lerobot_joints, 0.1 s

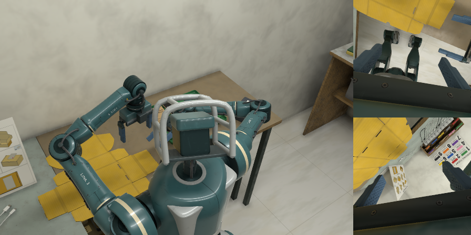R joints 74 77 -85 115 -30 51 -51, 380 -166 181, 0 93 -38, -84 20 50, 110. L joints 106 4 -69 91 -72 111 -87, 349 -47 331, 0 0 -100, 0 -100 0, 110. Torso joints 377. Base. Camera -440 546 1274, 53 -53 -66, -68 -73 5
{"right_j1.pos": 73.5, "right_j2.pos": 77.2, "right_j3.pos": -85.5, "right_j4.pos": 115.0, "right_j5.pos": -29.5, "right_j6.pos": 51.3, "right_j7.pos": -50.8, "right_grip.pos": 100, "left_j1.pos": 106.1, "left_j2.pos": 3.9, "left_j3.pos": -68.8, "left_j4.pos": 90.9, "left_j5.pos": -72.5, "left_j6.pos": 111.2, "left_j7.pos": -86.7, "left_grip.pos": 100, "t1.pos": 377.1, "forward.pos": 0.0, "left.pos": 0.0, "turn_left.pos": 0.0}

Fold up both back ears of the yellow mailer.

{"right_j1.pos": 77.0, "right_j2.pos": 73.4, "right_j3.pos": -86.6, "right_j4.pos": 113.3, "right_j5.pos": -42.2, "right_j6.pos": 59.3, "right_j7.pos": -65.4, "right_grip.pos": 100, "left_j1.pos": 105.9, "left_j2.pos": 3.9, "left_j3.pos": -68.9, "left_j4.pos": 91.1, "left_j5.pos": -72.6, "left_j6.pos": 111.0, "left_j7.pos": -86.6, "left_grip.pos": 100, "t1.pos": 378.4, "forward.pos": -0.2, "left.pos": 0.0, "turn_left.pos": 0.0}
